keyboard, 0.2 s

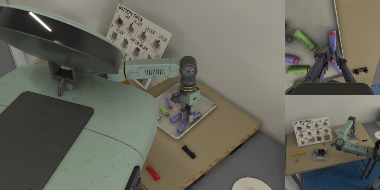R 203 893 861, 10 99 -13, 53 -16 -83, 17. Base. Camera 925, 0 67 75, 100 0 0

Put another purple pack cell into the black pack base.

> d1 r17 x17
